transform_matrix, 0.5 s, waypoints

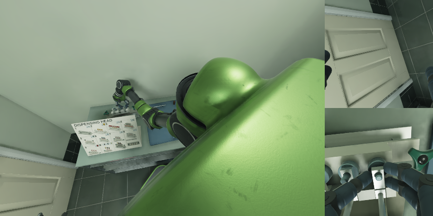R 675 -288 158, -7 -1 -100, -61 -79 5, 15, tips 0 -17 145, 12 14 146, -12 15 146. L 427 422 110, 68 18 -71, -68 -18 -71, 126, tips 0 75 145, 12 -74 147, -12 -74 147. Base. Head -52 55. Camera 78 -57 919, 35 -45 -82, -79 -61 0
right matrix: 0.788 -0.612 -0.066 0.675 -0.614 -0.789 -0.014 -0.288 -0.044 0.052 -0.998 0.158; gripper: 0.015; thumb: 0.000 -0.017 0.145; index: 0.012 0.014 0.146; middle: -0.012 0.015 0.146
left matrix: 0.260 -0.682 0.684 0.427 -0.966 -0.183 0.184 0.422 0.000 -0.708 -0.706 0.110; gripper: 0.126; thumb: 0.000 0.075 0.145; index: 0.012 -0.074 0.147; middle: -0.012 -0.074 0.147
base: 0.000 0.000 0.000
head: -0.909 0.959

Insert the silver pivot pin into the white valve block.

right matrix: 0.788 -0.612 -0.059 0.675 -0.614 -0.789 -0.018 -0.288 -0.035 0.050 -0.998 0.159; gripper: 0.020; thumb: 0.000 -0.019 0.145; index: 0.012 0.018 0.146; middle: -0.012 0.018 0.146
left matrix: 0.260 -0.682 0.684 0.427 -0.966 -0.184 0.183 0.422 0.000 -0.708 -0.706 0.110
head: -0.907 0.959
